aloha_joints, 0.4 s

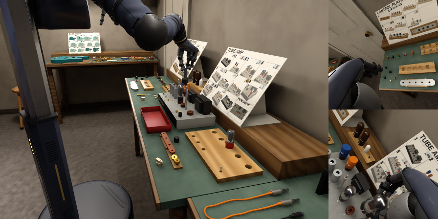R joints 4 57 -17 121 33 -67 39, 467 -317 259, 0 0 -100, 100 -1 0, 24, tips 15 26 124, 24 65 125, 5 65 125, -10 43 56, -22 42 51. L joints 33 74 -18 129 63 -84 43, 459 330 454, 0 0 -100, -100 0 0, 96, tips 15 12 123, 21 -106 124, 4 -106 125, -13 -107 122, -28 -104 102. Torso joints 931. Base. Camera -290 -955 450, 64 66 -38, 72 -69 0
[0.572, 1.285, -0.311, 2.257, 1.103, -1.468, 0.745, 1.00, 0.015, 0.012, 0.123, 0.021, -0.106, 0.124, 0.004, -0.106, 0.125, -0.013, -0.107, 0.122, -0.028, -0.104, 0.102, 0.064, 0.988, -0.303, 2.120, 0.570, -1.177, 0.683, 0.25, 0.015, 0.026, 0.124, 0.024, 0.065, 0.125, 0.005, 0.065, 0.125, -0.010, 0.043, 0.056, -0.022, 0.042, 0.051, 0.931, 0.000, 0.000, 0.000]

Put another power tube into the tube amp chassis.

[0.570, 1.286, -0.310, 2.255, 1.105, -1.466, 0.743, 1.00, 0.015, 0.012, 0.123, 0.021, -0.106, 0.124, 0.004, -0.106, 0.125, -0.013, -0.107, 0.122, -0.028, -0.104, 0.102, 0.018, 0.865, -0.389, 1.963, 0.412, -1.027, 0.662, 0.10, 0.019, 0.059, 0.111, 0.021, 0.046, 0.118, 0.005, 0.048, 0.118, -0.010, 0.043, 0.056, -0.022, 0.042, 0.051, 0.931, 0.000, 0.000, 0.000]
